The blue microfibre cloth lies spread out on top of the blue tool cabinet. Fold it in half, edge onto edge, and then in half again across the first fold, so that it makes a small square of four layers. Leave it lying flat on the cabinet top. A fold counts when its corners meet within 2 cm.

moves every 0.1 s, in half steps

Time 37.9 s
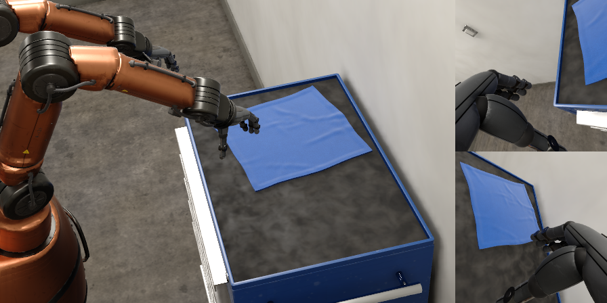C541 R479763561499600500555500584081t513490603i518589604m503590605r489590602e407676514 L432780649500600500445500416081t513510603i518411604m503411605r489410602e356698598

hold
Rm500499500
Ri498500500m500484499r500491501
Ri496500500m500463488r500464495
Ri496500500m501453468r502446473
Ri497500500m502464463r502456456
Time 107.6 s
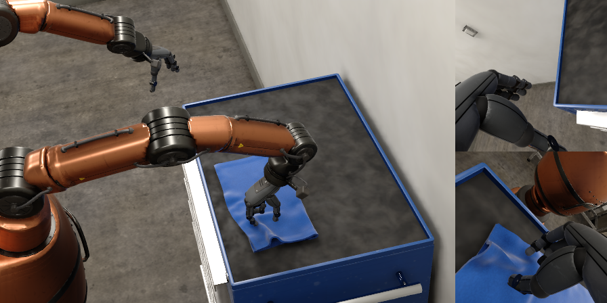C541 R491813549511599501401511491019t512517605i512561606m505536562r491534555e450729526 L432780649500600500445500416081t513510603i518411604m503411605r489410602e356698598

R480500479500490494500t500505500i500495500
R478500469500486496500t500505500i500494500
R477500467501484498500i500496500
R481502468500484500500t500503500i500496500
R485502472500486500500i500496499
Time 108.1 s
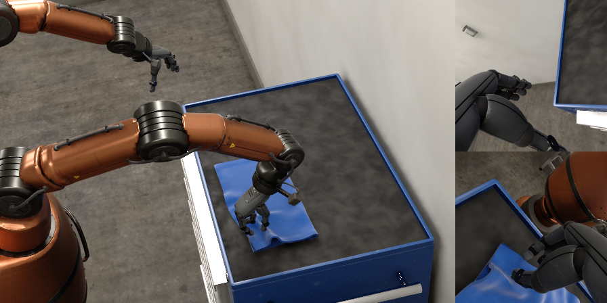C541 R485813541514599503403514478008t513525604i513553605m505537562r491534556e448721521 L432780649500600500445500416081t513510603i518411604m503411605r489410602e356698598

R492508484t500507498i501491498m500500499r500500498
R496516494t500502499i500497499m500500501r501500500
R500520500t501507498i501494498m500500499r500500499
R504516502t500498501i499505501m500500501r500500501
R507512503
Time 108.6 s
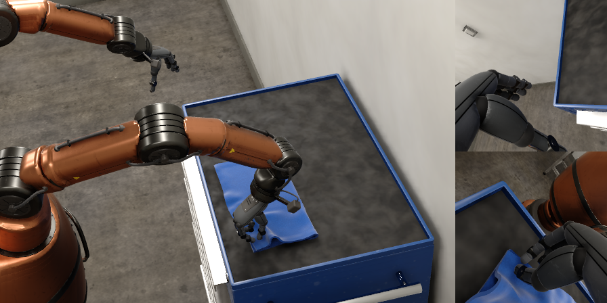C541 R485817539513599504404514476000t513531603i514547604m506537562r492534555e448723520 L432780649500600500445500416081t513510603i518411604m503411605r489410602e356698598

R509506504
R509506504
R510506502
R506504502
R502502501
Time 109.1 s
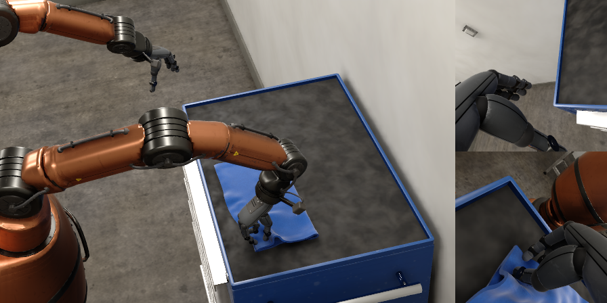C541 R487819540513599504404514476005t513527604i513552605m506537563r492534555e449726522 L432780649500600500445500416081t513510603i518411604m503411605r489410602e356698598

hold
hold
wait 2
R502502501498500504500t500497500i500503500
R504502502497500507500i500503501
R506502502496500509500t500495500i500506501
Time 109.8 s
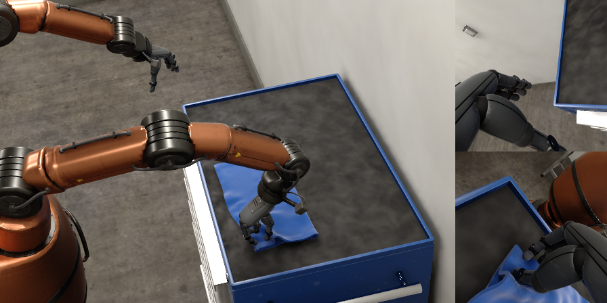C541 R487819540510599502404510476007t513525604i513553605m506537563r492534555e450728523 L432780649500600500445500416081t513510603i518411604m503411605r489410602e356698598

R507502503499500508500i499506501
R506502500t500494500i499509500
R504502500499500502500t500495500i499508500
R506502502499500502500t500492500i500510499
R506502502499500502500t500493500i500509500
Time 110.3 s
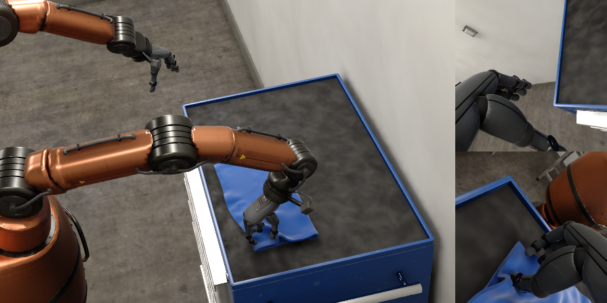C541 R489819541506600502403506475017t513519604i513560605m506537563r492534555e451733525 L432780649500600500445500416081t513510603i518411604m503411605r489410602e356698598

R506502500499500502500t500491500i500510500
R504502500i500508500
R504502500499500502500t500491500i500510500
R504502500
R506502500t500491500i499510500
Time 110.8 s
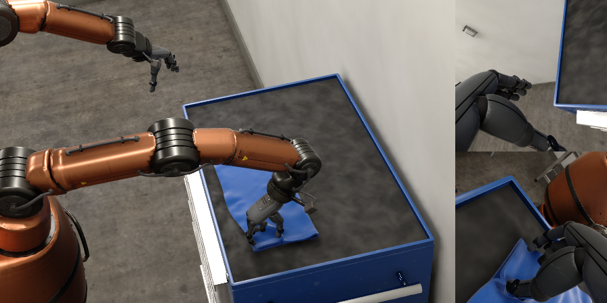C541 R490819541504600501403505476030t512510604i513570605m506537563r492534555e451736526 L432780649500600500445500416081t513510603i518411604m503411605r489410602e356698598

R506502500
R506502500t501490500i500509500
R504502502499498502500
R506502502t500491499i500508499
R506504500
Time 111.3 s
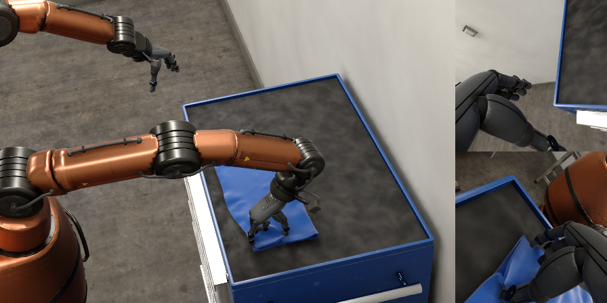C541 R492819542503600501403504475046t513500604i513580605m506537563r492534555e452739528 L432780649500600500445500416081t513510603i518411604m503411605r489410602e356698598

R504502500t500494499i500506499
R504500500t500500501i500503500
R506502500t500500501i501504500
R506504502t500503501i501502500
R506502502499500502500t500499500i501503500
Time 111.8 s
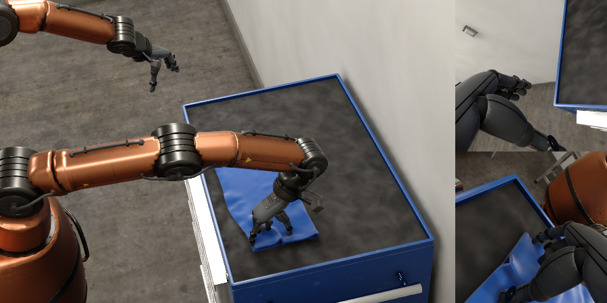C541 R494820542503600501403503475050t513499604i513585604m506537563r492534555e452741529 L432780649500600500445500416081t513510603i518411604m503411605r489410602e356698598

R504502500
R506502500t499495500i500503500
R506502500t499495500i500501500
R506502500t500493499i500502499
R504502502t500495498
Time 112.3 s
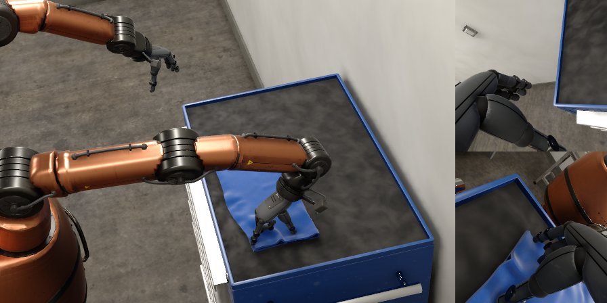C541 R495820542502600501403502475058t512493604i513589603m506537563r492534555e452745530 L432780649500600500445500416081t513510603i518411604m503411605r489410602e356698598

R506502502t501493497i501502499
R506502502
R506502500t501495498
Rt500498499i500497501
Rt500501500i500495501
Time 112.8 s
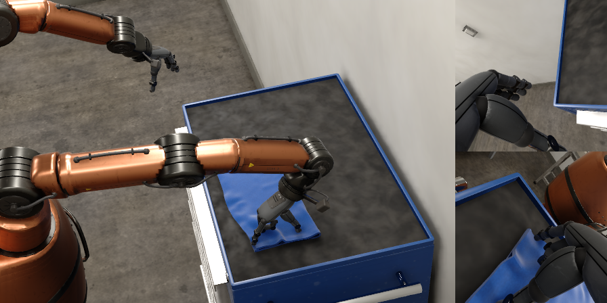C541 R496820542502600501403502475064t513487602i513591603m506537563r492534555e452749531 L432780649500600500445500416081t513510603i518411604m503411605r489410602e356698598

Rt500503501i500493502
Rt500503502i500492503
Ri500491503
Ri500490503
Ri500490502
Ri500491502
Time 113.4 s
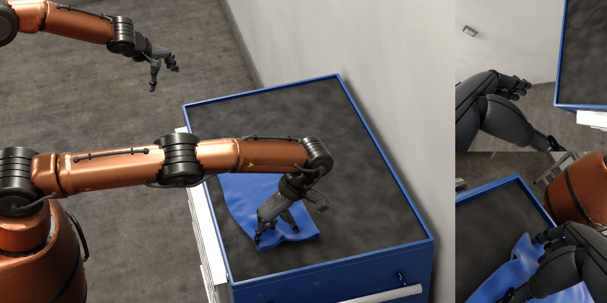C541 R496820542502600501403502475058t513489603i513583605m506537563r492534555e452748531 L432780649500600500445500416081t513510603i518411604m503411605r489410602e356698598

hold
Ri500493501
hold
hold
R499494497t500501500i501495501
